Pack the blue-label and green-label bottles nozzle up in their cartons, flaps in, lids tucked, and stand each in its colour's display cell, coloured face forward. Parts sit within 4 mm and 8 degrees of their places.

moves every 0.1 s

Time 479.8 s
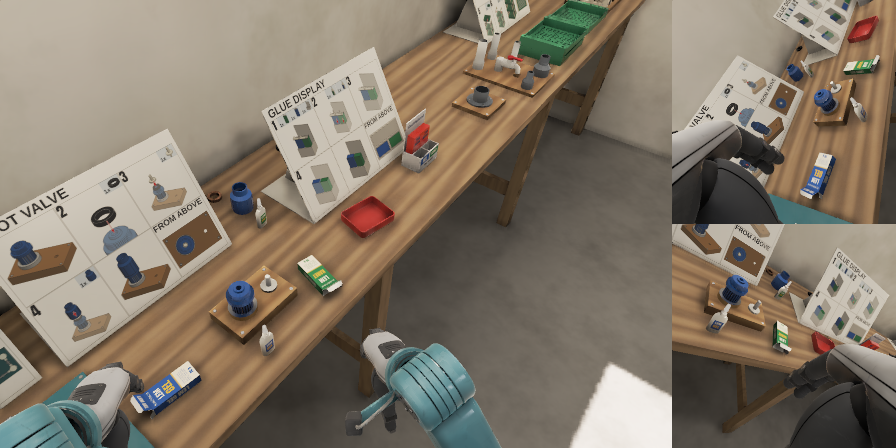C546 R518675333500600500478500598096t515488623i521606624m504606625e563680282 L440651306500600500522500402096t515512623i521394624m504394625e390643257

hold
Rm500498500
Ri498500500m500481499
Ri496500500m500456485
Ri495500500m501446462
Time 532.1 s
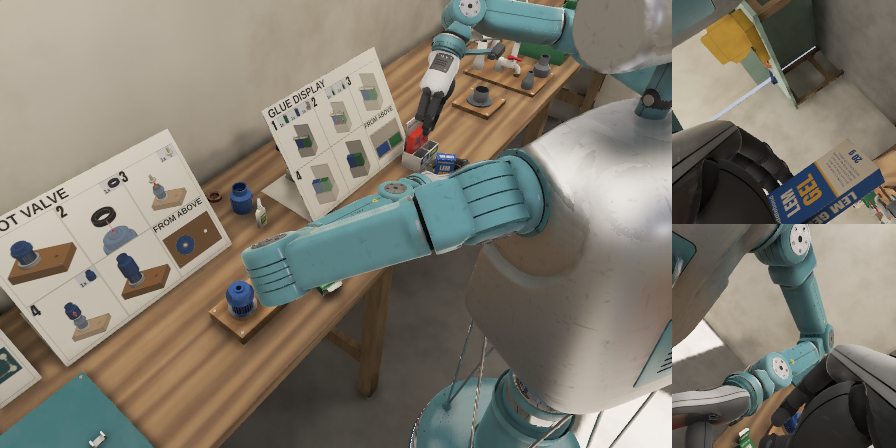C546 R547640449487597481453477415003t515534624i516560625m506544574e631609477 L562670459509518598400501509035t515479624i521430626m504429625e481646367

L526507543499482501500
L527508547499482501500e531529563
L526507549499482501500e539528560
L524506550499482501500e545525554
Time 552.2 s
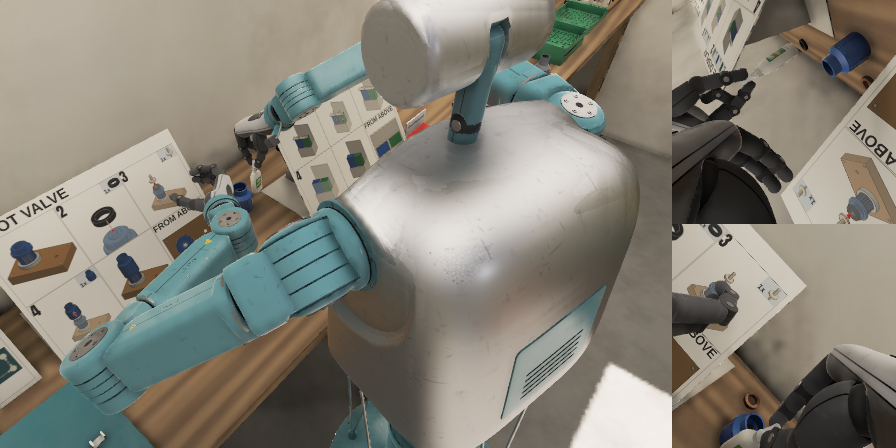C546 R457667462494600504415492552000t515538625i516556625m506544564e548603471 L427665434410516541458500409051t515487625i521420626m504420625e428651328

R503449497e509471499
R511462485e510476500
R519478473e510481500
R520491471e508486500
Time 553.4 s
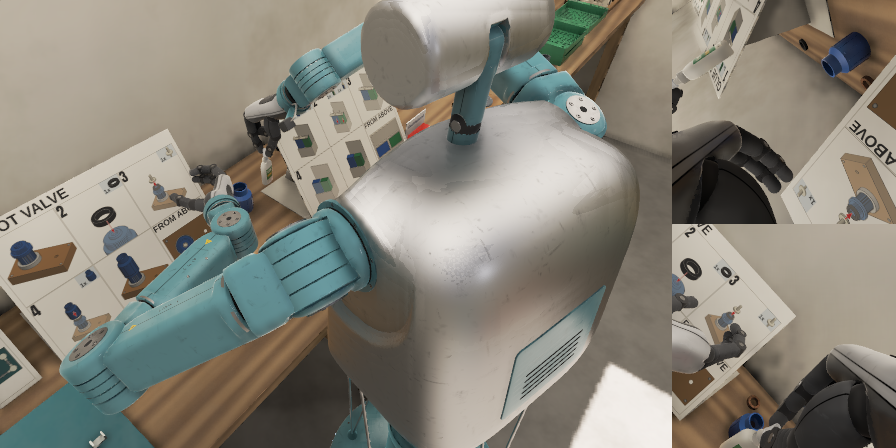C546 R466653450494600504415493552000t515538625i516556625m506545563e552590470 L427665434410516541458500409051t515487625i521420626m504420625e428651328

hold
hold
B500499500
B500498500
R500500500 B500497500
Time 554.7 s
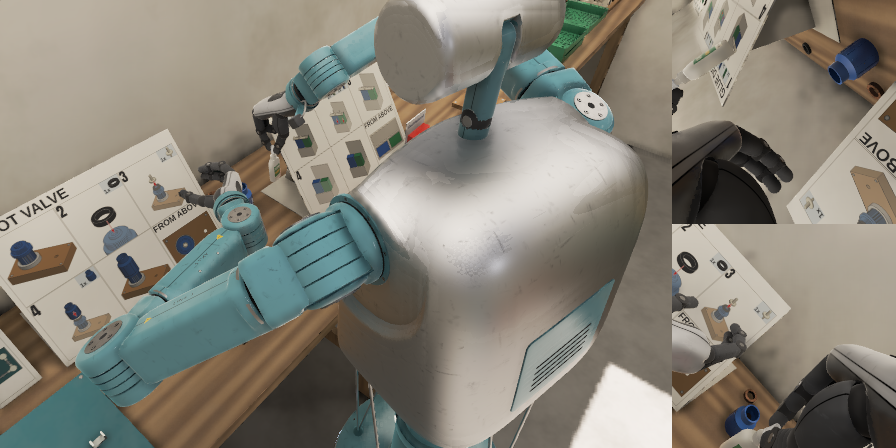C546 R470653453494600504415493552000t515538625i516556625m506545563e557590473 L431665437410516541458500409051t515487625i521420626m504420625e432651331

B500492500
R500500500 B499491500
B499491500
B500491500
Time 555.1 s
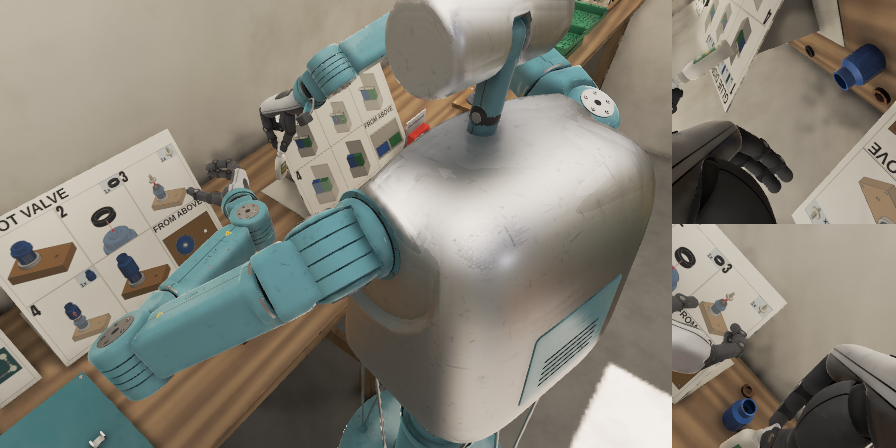C546 R473653455494600504415493552000t515538625i516556625m506545563e560590475 L435665439410516541458500409051t515487625i521420626m504420625e436651333

B500490500
B500490500
B499490500
B499489500
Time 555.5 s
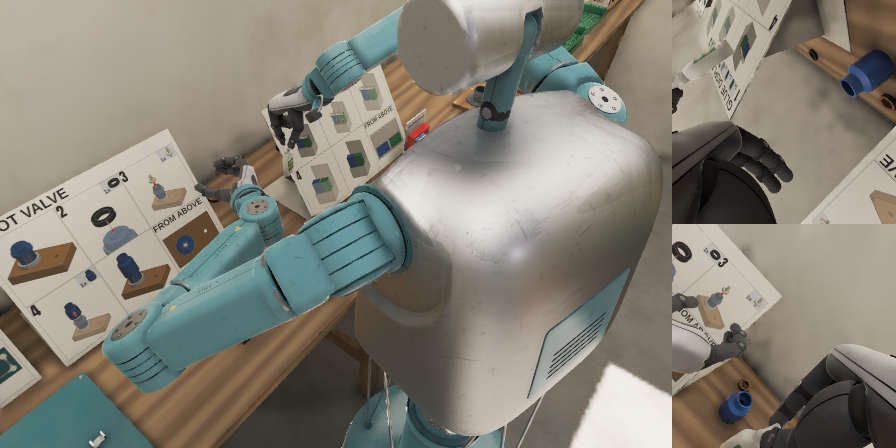C546 R477653457494600504415493552000t515538625i516556625m506545563e564590477 L438665441410516541458500409051t515487625i521420626m504420625e439651335

B500489500
B500489500
B499489499
B499490500
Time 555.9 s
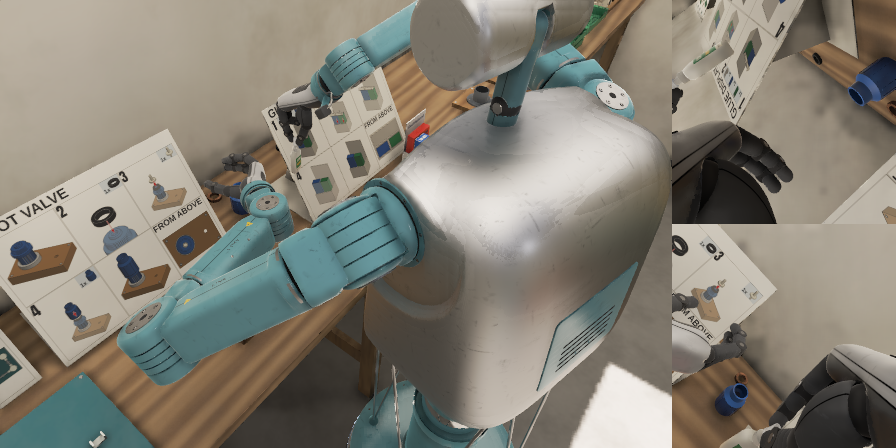C546 R481653460494600504415493552000t515538625i516556625m506545564e568590480 L442665444411516541458500409051t515487625i521420626m504420625e443651338

B500490500
B500490500
B500490500
B499490500
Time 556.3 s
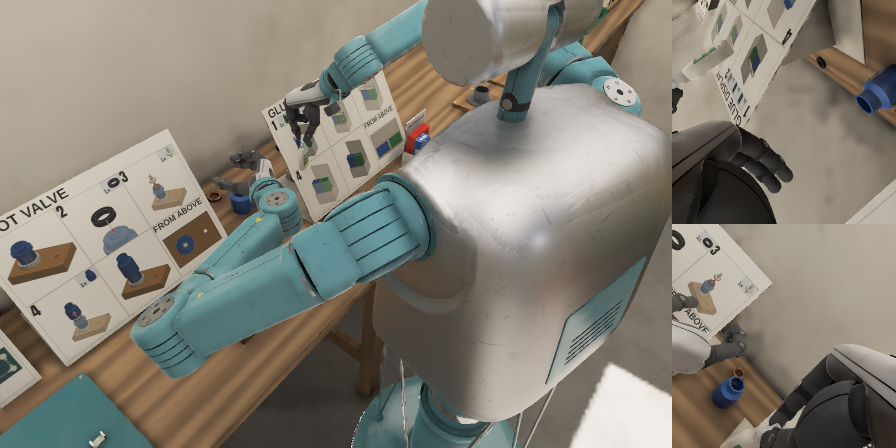C546 R484653462494600504415493552000t515538625i516556625m506545563e572590483 L446665446411516541458500409051t515487625i521420626m504420625e447651341

B499491500
B500491500
B500492500
B500492500
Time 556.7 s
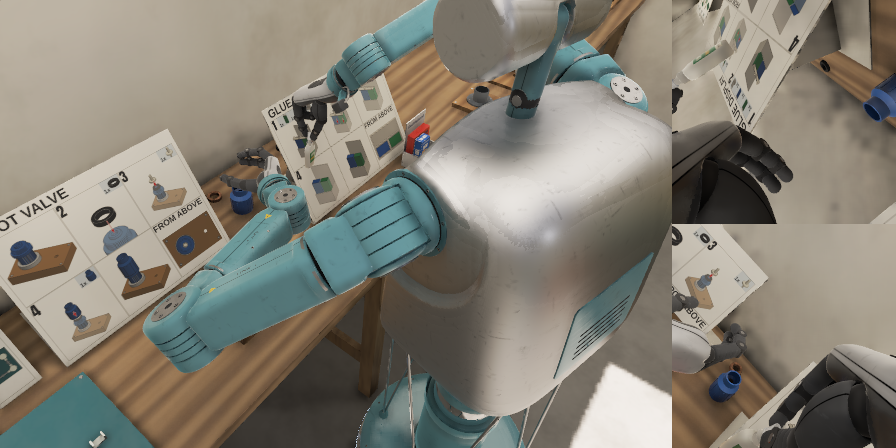C546 R488653465494600504415493552000t515538625i516556625m506545564e575590485 L450665449410516541458500409051t515487625i521420626m504420625e450651343

B500493500
B500493500
B499494500
B499494500
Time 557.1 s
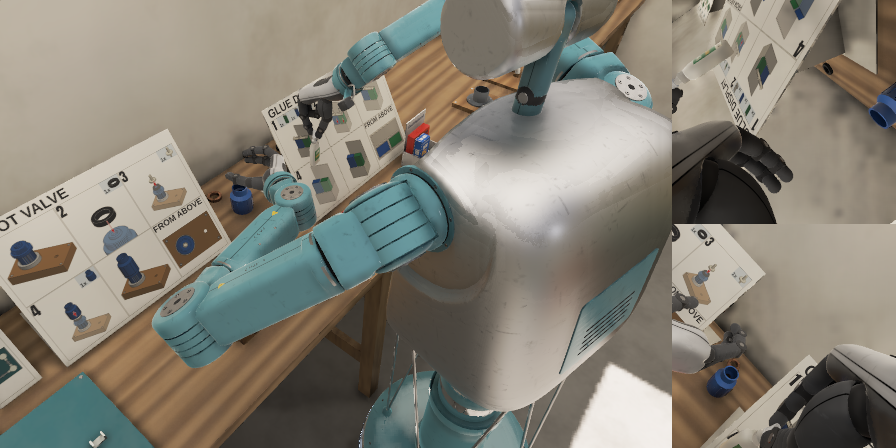C546 R491653466494600504415493552000t515538625i516556625m506545563e578590486 L452665451411516541458500409051t515487625i521420626m504420625e453651344

B500495500
B500496500
B500497500
B500497500
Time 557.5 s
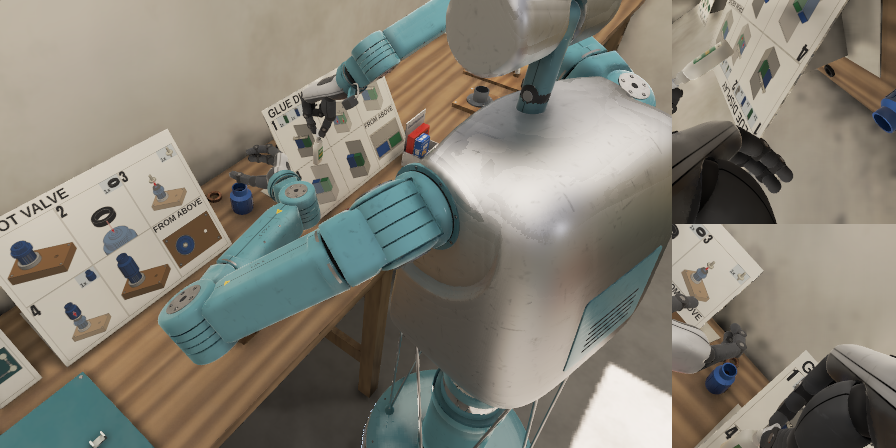C546 R492653467494600504415493552000t515538625i516556625m506545563e579590487 L454665452410516541458500409051t515487625i521420626m504420625e455651345

hold
hold
hold
B500499500
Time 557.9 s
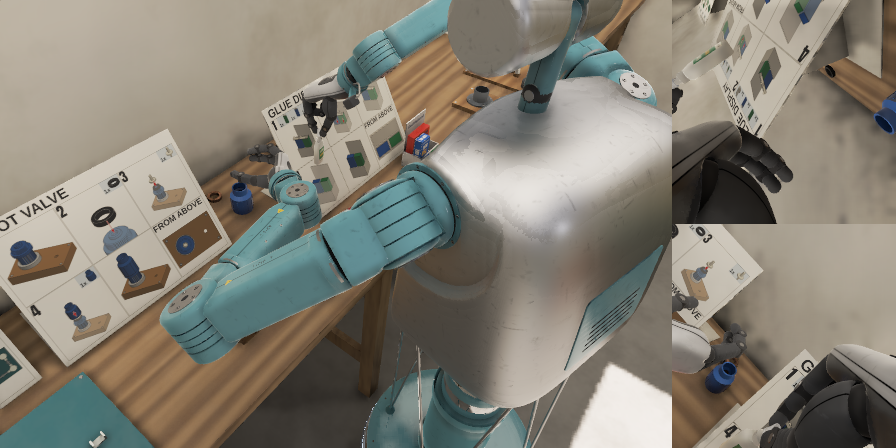C546 R493653468494600504415493552000t515538625i516556625m506545563e580590488 L454665452410516541458500409051t515487625i521420626m504420625e455651346

Rt500509497i501493498m500500499
B500498500
B500497500
B500496500
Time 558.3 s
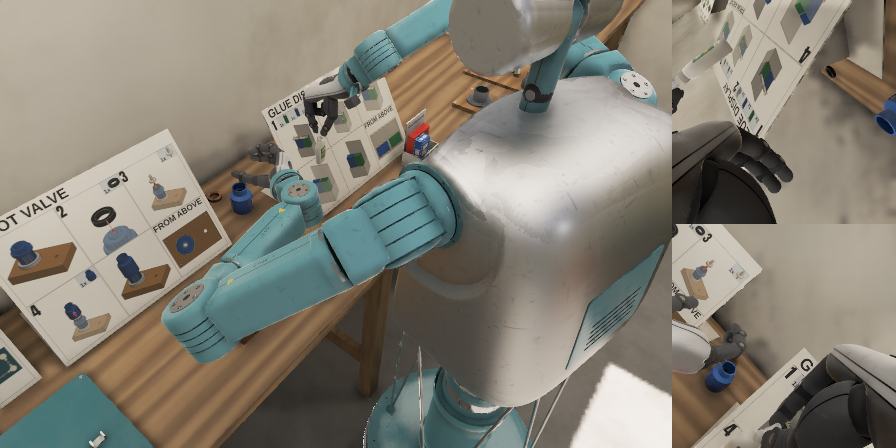C546 R493653468494600504415493552000t514538624i516556626m506545563e580590488 L455665452411516541458500409051t515487625i521420626m504420625e456651346

B500495500
B500495500
B499495500
B499494500
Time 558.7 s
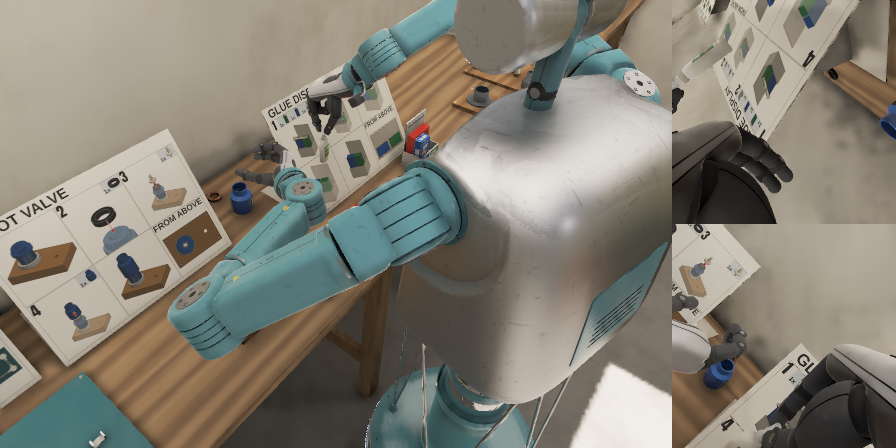C546 R495653469494600504415493552000t514538624i516556626m506545563e582590489 L457665454411516541458500409051t515487625i521420626m504420625e457651347

B500493500
B500492500
B500492500
B500492500
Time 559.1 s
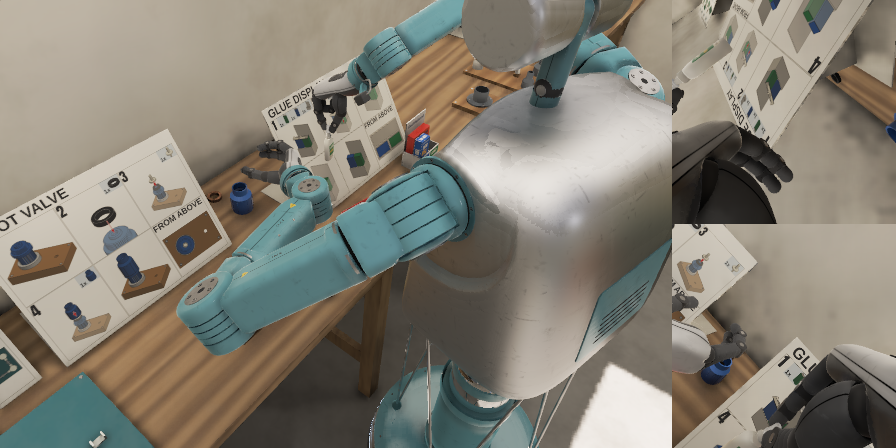C546 R498653471494600504415493552000t514538624i516556626m506545563e585590491 L459665455411516541458500409051t515487625i521420626m504420625e460651349

B499491499
B499490499
B500490500
B500490500
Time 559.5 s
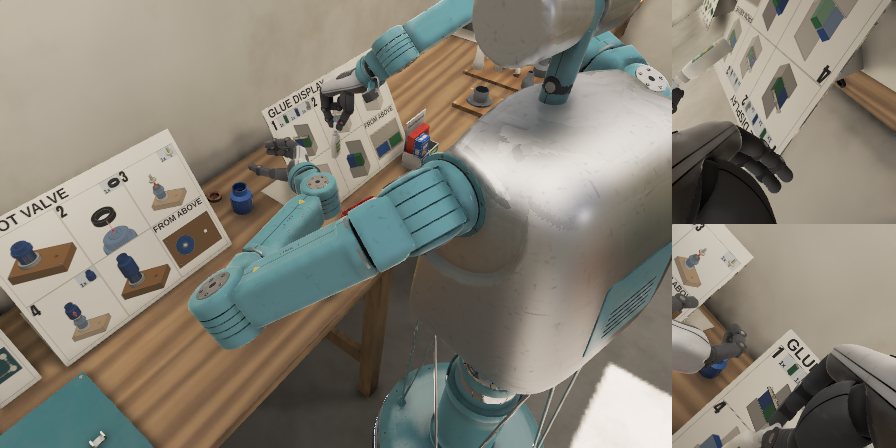C546 R502653474494600504415493552000t514538624i516556626m506545563e589590494 L463665458411516542458500409051t515487625i521420626m504420625e464651352

B500490500
B499490500
B499490500
B500489500
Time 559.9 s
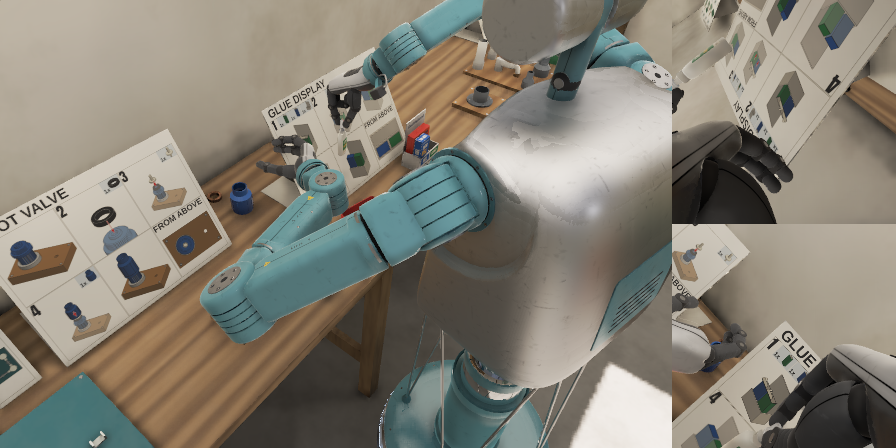C546 R506653476494600504415493552000t514538624i516556626m506545563e592590496 L467665460411516542458500409051t515487625i521420626m504420625e468651354

B500489500
B499489500
B499490500
B500490500
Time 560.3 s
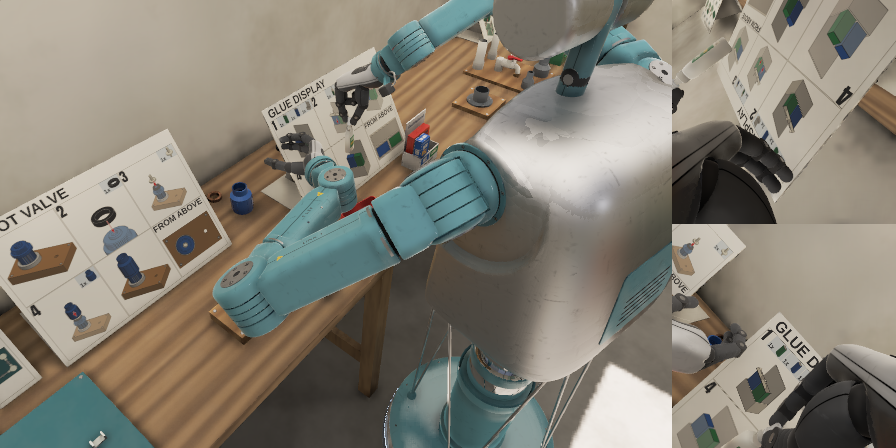C546 R510653479494600504415493552000t514538624i516556626m506545563e597590499 L471665463411516542458500409051t515487625i521420626m504420625e472651357

Rt502507497 B500490500
B500490500
B499490500
B499491500
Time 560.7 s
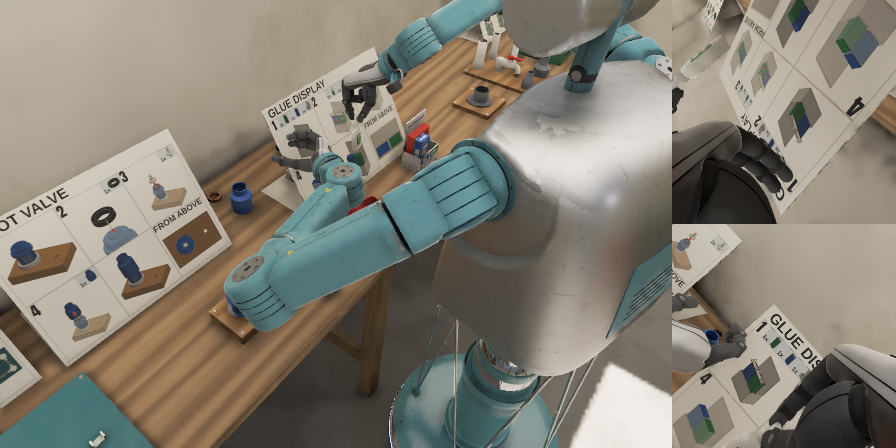C546 R514653481494600504415493552000t515538624i516556626m506545563e600590501 L475665465411516542458500409051t515487625i521420626m504420625e475651359

B500492500
B500492500
B500492500
B500493500
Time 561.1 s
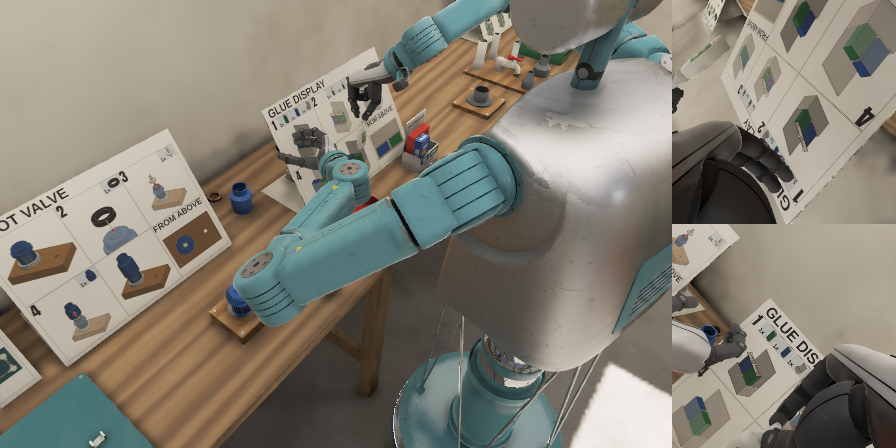C546 R516653483494600504415493552000t515538624i516556626m506545563e603590503 L478665467411516542458500409051t515487625i521420626m504420625e478651361

B500493500
B499494500
B499495500
B500496500
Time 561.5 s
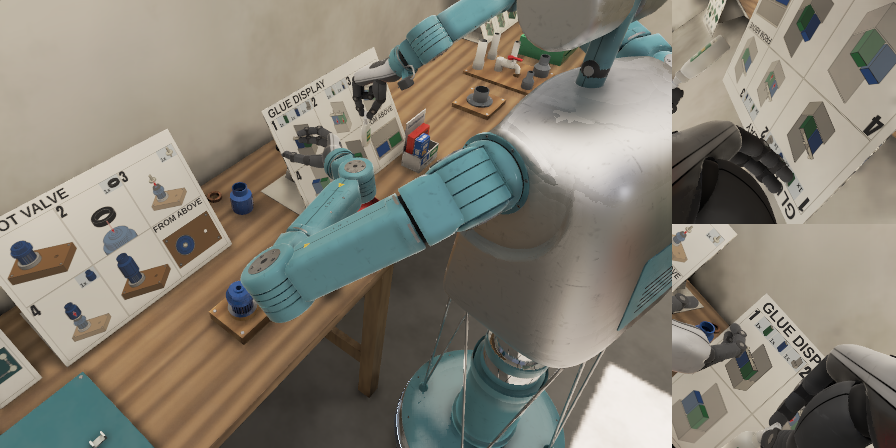C546 R519653484494600504415493552000t515538624i516556626m506545563e606590505 L480665469411516542458500409051t515487625i521420626m504420625e481651363

B500496500
B500497500
B500497500
hold
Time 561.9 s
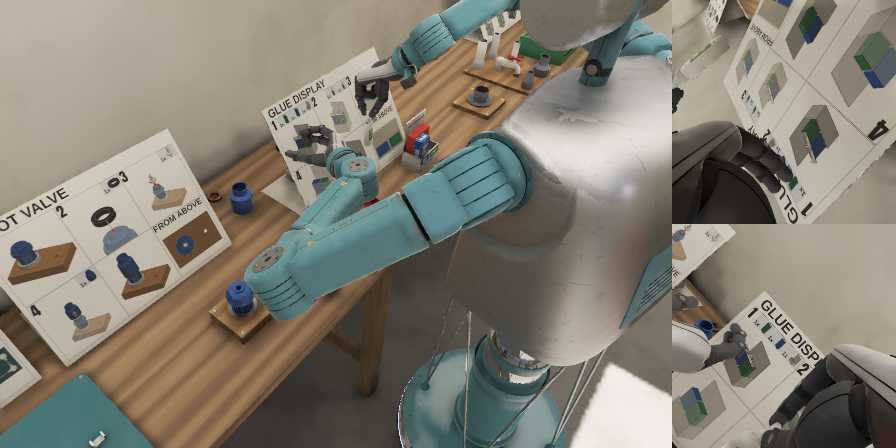C546 R520653485494600504415493552000t515538624i516556626m506545563e607590505 L481665470411516542458500409051t515487625i521420626m504420625e482651364

hold
hold
B500499500
hold
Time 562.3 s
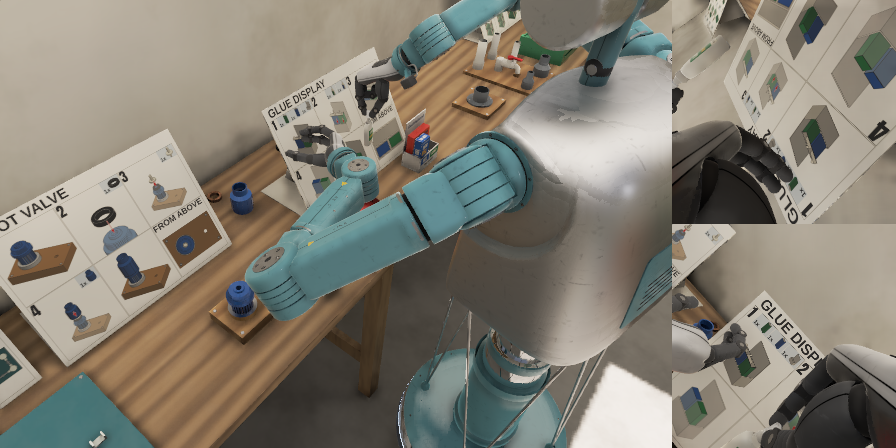C546 R520653485494600504415493552000t515538624i516556626m506545563e607590506 L481665470411516542458500409051t515487625i521420626m504420625e482651364

B500497500
B500496500
B500496500
B500496500
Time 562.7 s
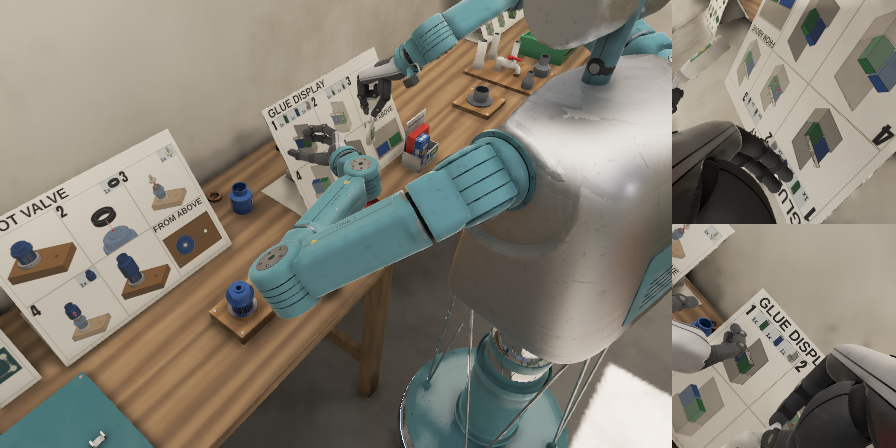C546 R522653486494600504415493552000t515538624i516556626m506545563e608590506 L483665471411516542458500409051t515487625i521420626m504420625e483651365

B500495500
B499494500
B499494500
B500493500
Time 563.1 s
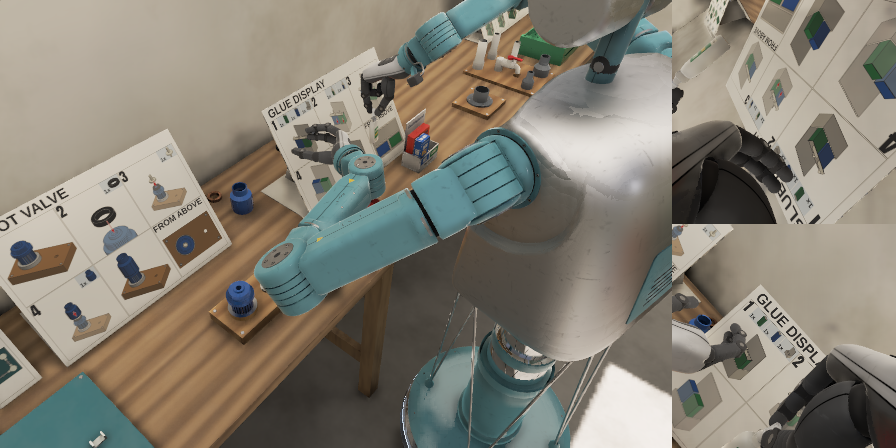C546 R524653488494600504415493552000t515538624i516556626m506545563e610590508 L485665472411516542458500409051t515487625i521420626m504420625e485651366

B500492500
B500492500
B500492500
B499491500
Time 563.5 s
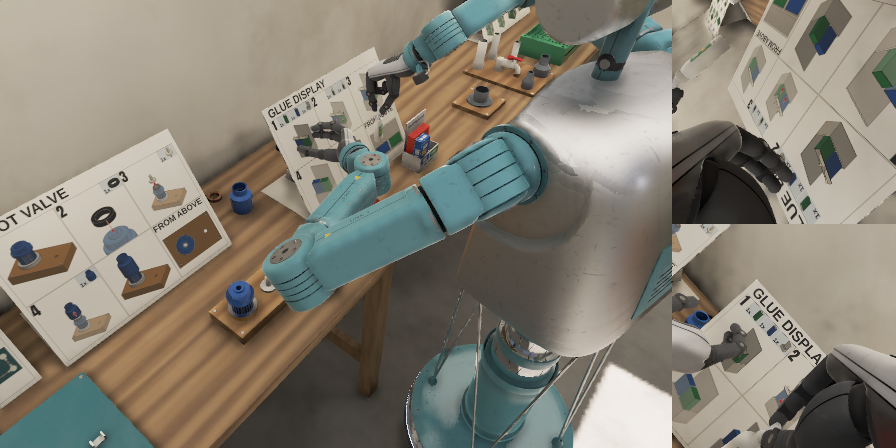C546 R527653490494600504415493552000t515538624i516556626m506545563e613590510 L488665474411516542458500409051t515487625i521420626m504420625e488651368

B499490500
B500490500
B500490500
B500490500
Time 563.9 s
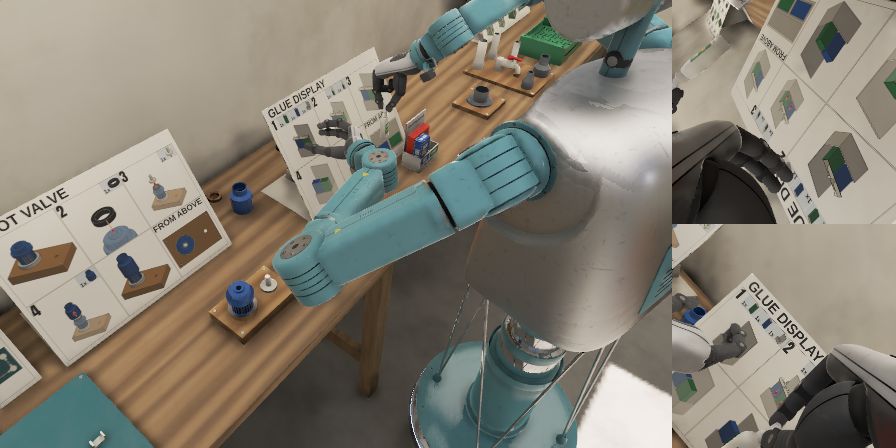C546 R530653492494600504415493552000t515538624i516556626m506545563e617590512 L491665476411516542458500409051t515487625i521420626m504420625e492651370

B499490500
B499489499
B500489499
Rt500507498i501492497 B500489500
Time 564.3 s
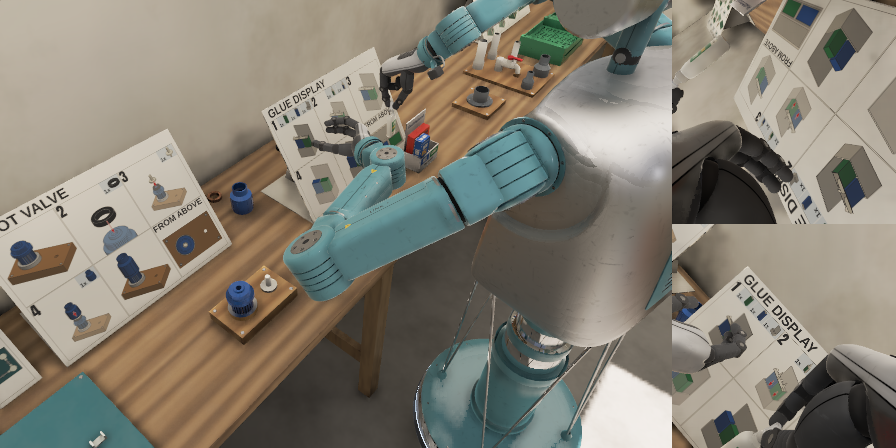C546 R534653495494600504415493552000t515538624i516556626m506545563e621590515 L496665479411516542458500409051t515487625i521420626m504420625e496651373

B499490500
B499490500
B500490500
B500490500
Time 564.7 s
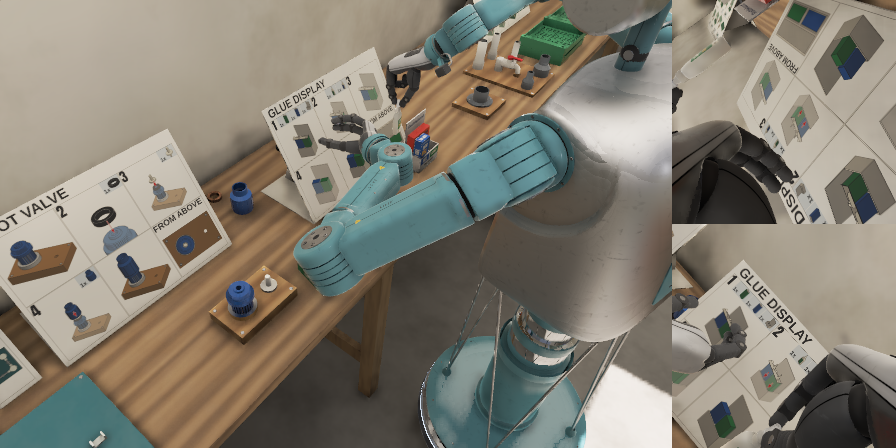C546 R538653497494600504415493552000t515537624i516555625m506545563e625590517 L499665481411516542458500409051t515487625i521420626m504420625e500651376

B500490500
B500490500
B499491500
B499492500
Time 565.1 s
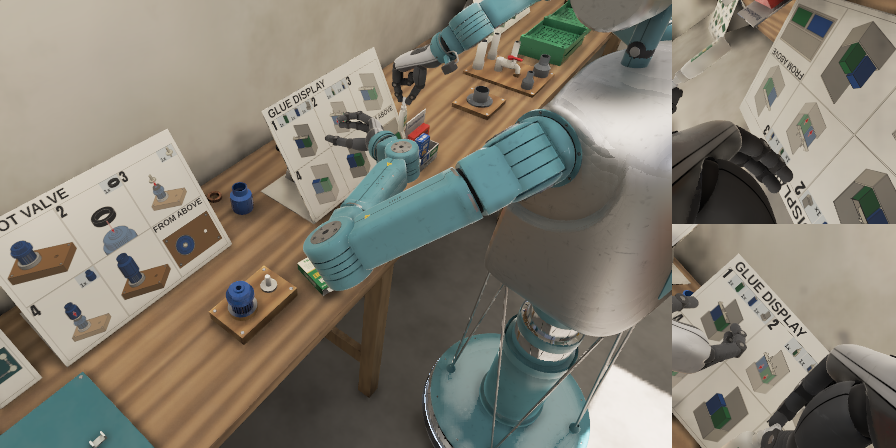C546 R542653500494600504415493552000t514537624i516555625m506545563e629590520 L503665484411516542458500409051t515487625i521420626m504420625e504651378

B500492500
B500492500
B500493500
B500494500
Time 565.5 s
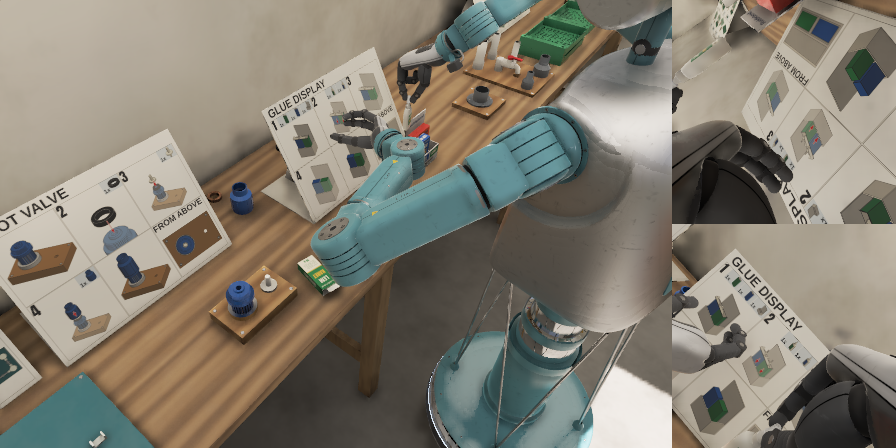C546 R545653502494600504415493552000t514537624i516555625m506545563e631590521 L506665486411516542458500409051t515487625i521420626m504420625e506651380

B500494500
B499495500
Rt502508498 B499495500
B500496500
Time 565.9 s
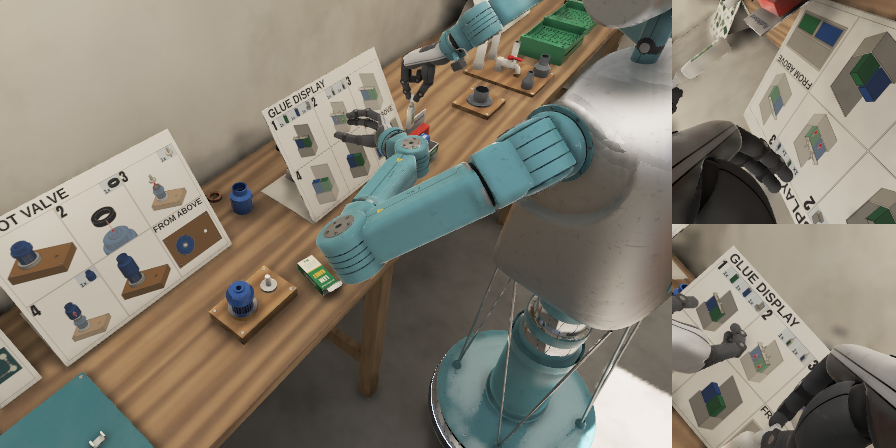C546 R547653503494600504415493552000t515537624i516555625m506545563e634590523 L508665487411516542458500409051t515487625i521420626m504420625e508651381

B500497500
B500498500
hold
hold
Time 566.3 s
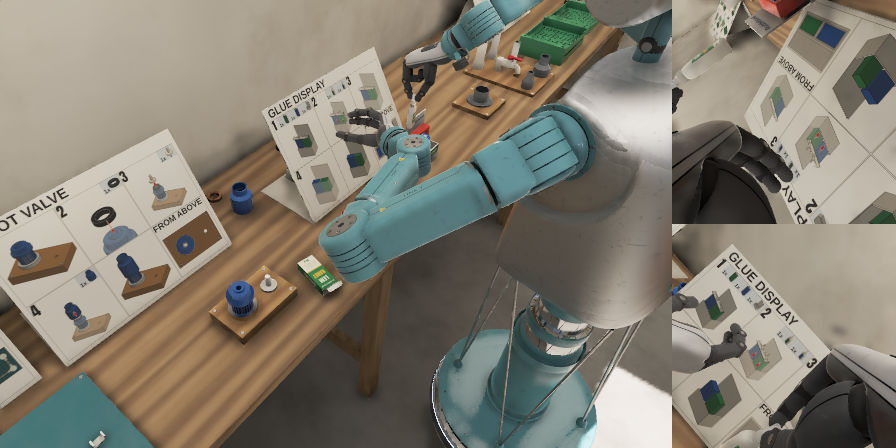C546 R548653503494600504415493552000t515537624i516555625m506545563e634590523 L509665488411516542458500409051t515487625i521420626m504420625e509651382

B500499500
hold
B500498500
B500497500
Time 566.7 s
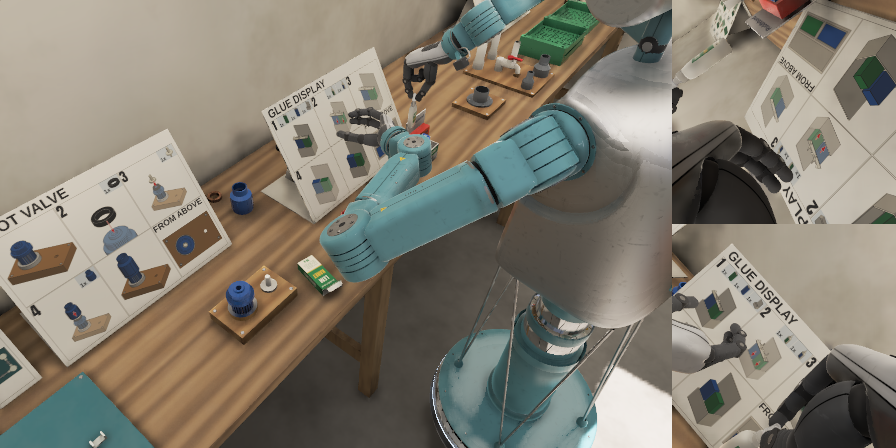C546 R548653504494600504415493552000t515537624i516555625m506545563e635590524 L509665488411516542458500409051t515487625i521420626m504420625e510651382

B500496500
B500495500
B500494500
B499494500
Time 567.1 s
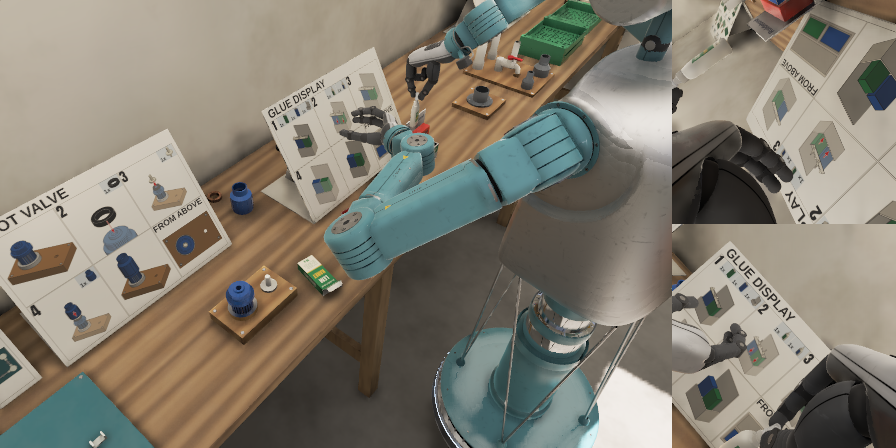C546 R550653505494600504415493552000t515537624i516555625m506545563e636590525 L511665489411516542458500409051t515487625i521420626m504420625e511651383

B499493500
B500492500
B500492500
B500491500
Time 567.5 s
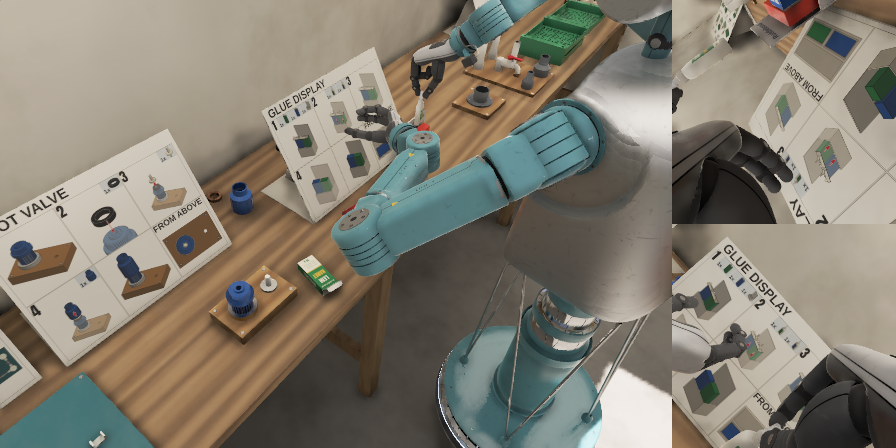C546 R553653507494600504415493552000t515537624i516555625m506545563e639590527 L514665491411516542458500409051t515487625i521420626m504420625e514651385

B500491500
B499490500
B499490500
B500490500
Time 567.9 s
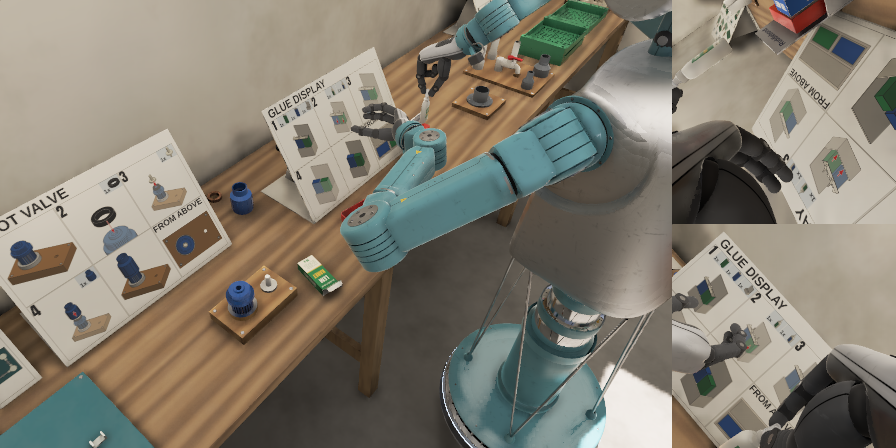C546 R557653509494600504415493552000t515537624i516555625m506545563e643590529 L518665494411516542458500409051t515487625i521420626m504420625e518651387

B500490500
B499489500
B499489500
B500490500
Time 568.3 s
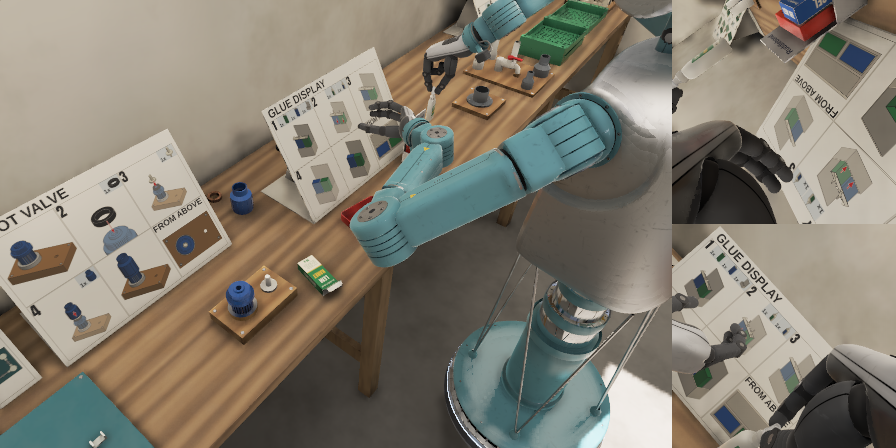C546 R561653512494600504415493552000t515537624i516555625m506545563e647590531 L522665496411516542458500409051t515487625i521420626m504420625e522651390

B500490500
B500490500
B499491500
B499491499
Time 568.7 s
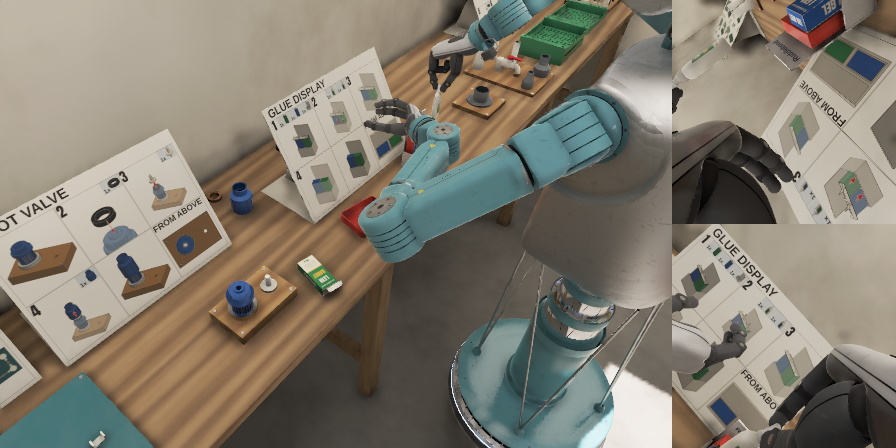C546 R564653514494600504415493552000t515537624i516555625m506545563e651590534 L526665499411516542458500409051t515487625i521420626m504420625e525651392

B500491500
B500492500
B500493500
B500493500
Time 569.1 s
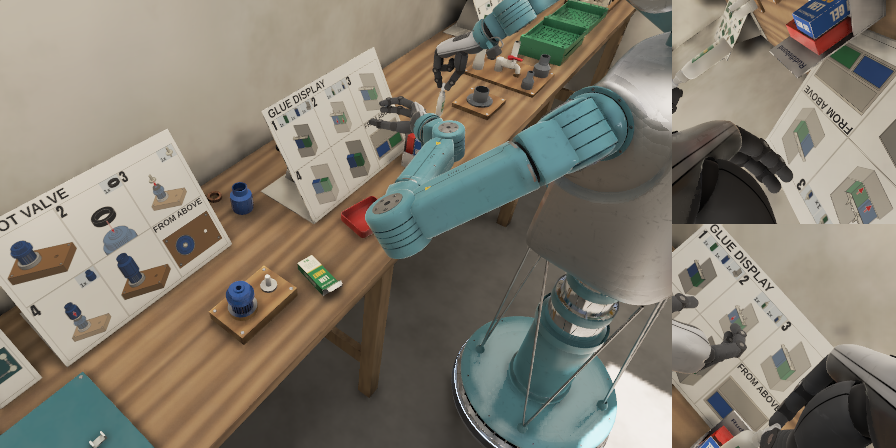C546 R567653516494600504415493552000t515537624i516555625m506545563e654590536 L528665501411516542458500409051t515487625i521420626m504420625e528651394

B500494500
B499495500
B499496500
B500497500
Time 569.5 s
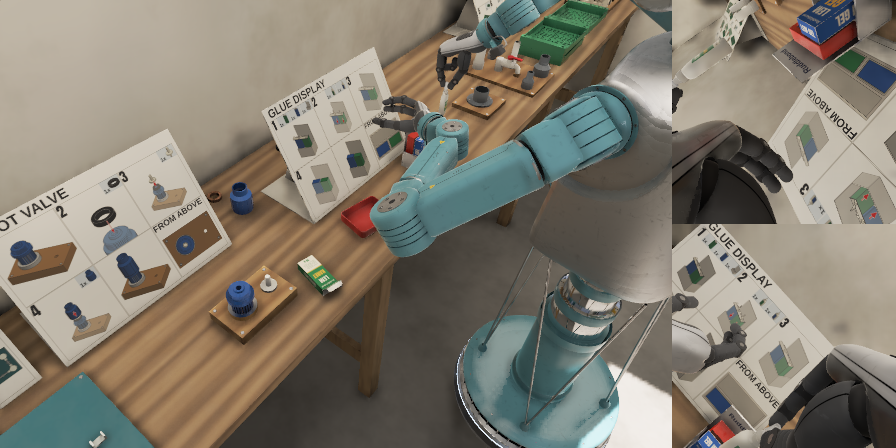C546 R569653517494600504415493552000t515537624i516555625m506545563e656590537 L530665502411516542458500409051t515487625i521420626m504420625e531651395

B500498500
B500498500
hold
hold
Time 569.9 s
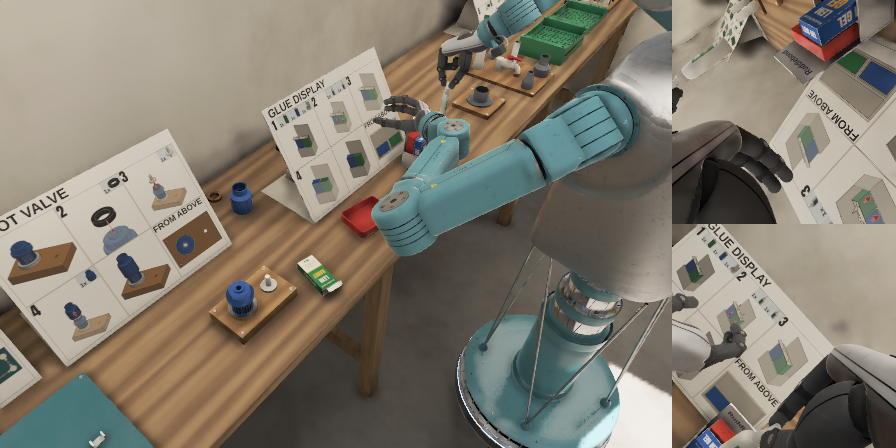C546 R570653518494600504415493552000t515537624i516555625m506545563e656590537 L531665502411516542458500409051t515487625i521420626m504420625e531651396

hold
hold
hold
R503495502500492500500 L495502495505497494500t500502500i500498500m500498500
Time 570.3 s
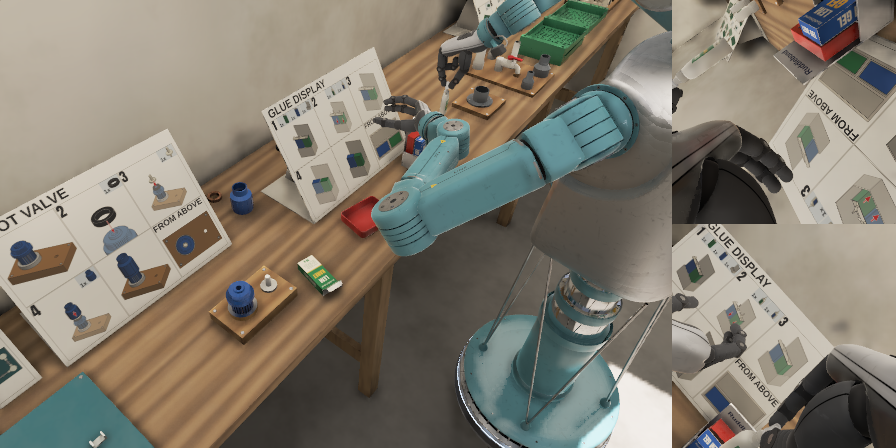C546 R570653518494600504414493551000t515537624i516555625m506545563e656590537 L531665502411517542458501409052t515487625i521420626m504420625e531651396

R505490504500485500500 L490504490510494488500
R506488505500481500500 L489505488511493486500
R506488505500481500500 L489505488512493486500
R506488505500481500500 L487505488512493486500
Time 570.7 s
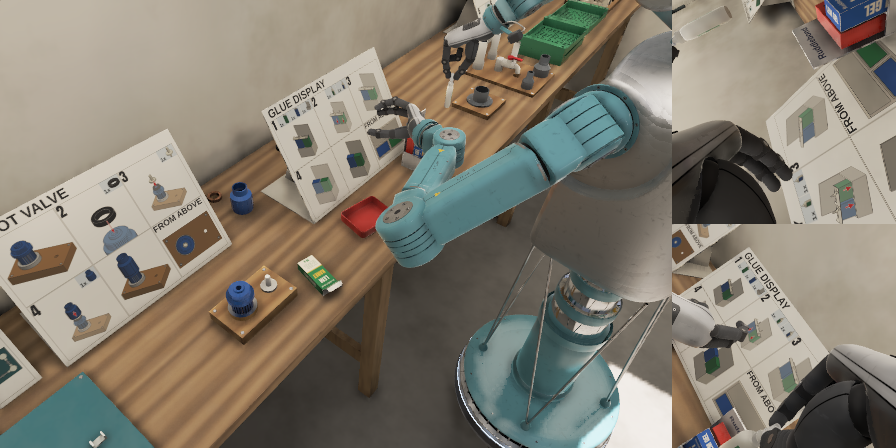C546 R572648520493600503404493526000t515537624i516555625m506545563e664590542 L526668497412529537470525408055t515488625i521418626m504418625e533652390

R506488506500481500500 L486505488512493486500
R505489506499481500500e514501506 L487504488511493486500
R505489506499482500500e512502505 L487504488511493486500
R506488506500482500500 L487503487512493486500
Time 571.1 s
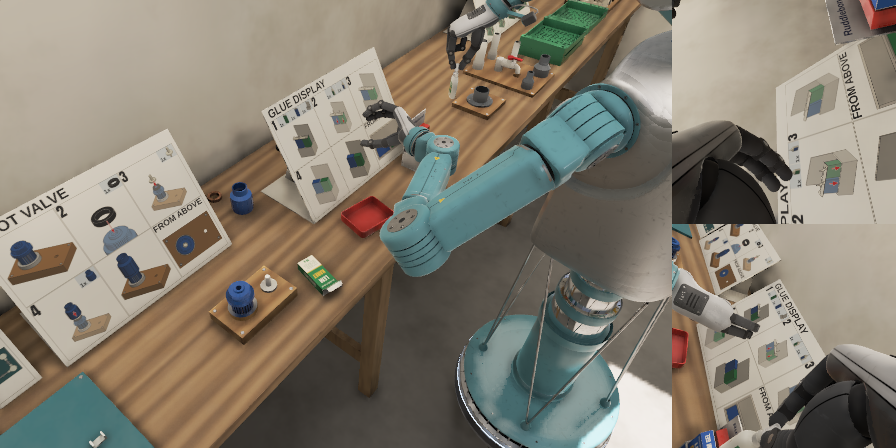C546 R575643522493600500400493499000t515537624i516555625m506545563e670591545 L520670491415541534487545412055t515488625i521418626m504418625e534651385

R506488506500481500500 L488504487512493486500
R506488506500481500500 L489503487512493486500e501494490
R506489506500481500500 L489504486511492486500
R505489506501481500500 L488505484511491486500
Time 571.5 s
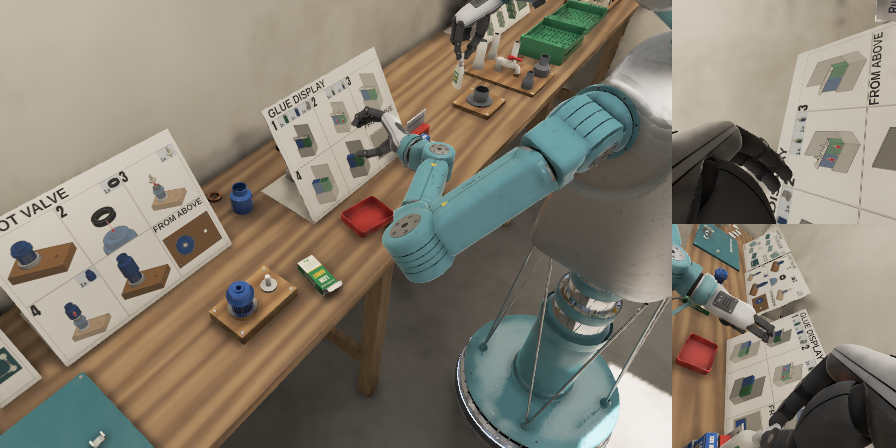C546 R577638525493600498404492471000t515537624i516555625m506545563e673596547 L515672485422553533507560421055t515488625i521418626m504418625e535650380

R505489506501481499500 L487505483511491487500
R506488505500481499500 L487505482510491487500
R506488505500481500500 L488504481510491487500
R506488505500481500500 L489504481510490487500
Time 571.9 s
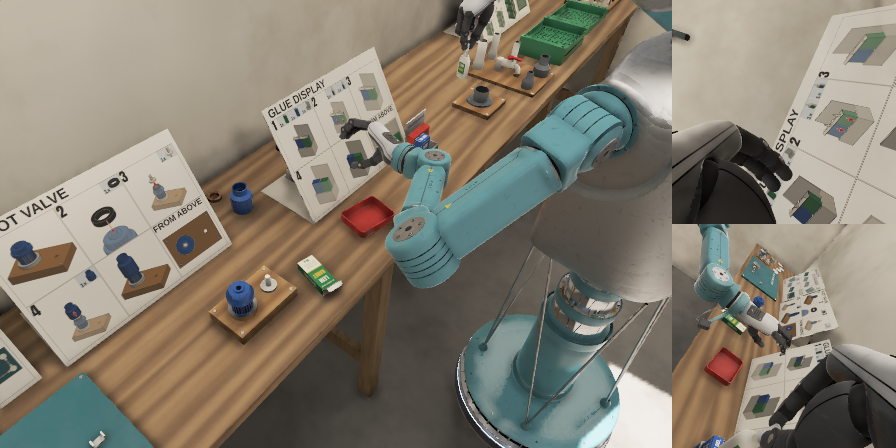C546 R579633527493600497416493446000t515537624i516555625m506545563e671600547 L510675477429563532530568433055t515488625i521418626m504418625e535647375

R507488505500482500500 L490504480509489487500
R506488505500482500500e489499496 L491505477508488487500
R506489506500481500500e486495494 L491505474508487487500
R505488505500481500500e484497493 L491505472508487487500
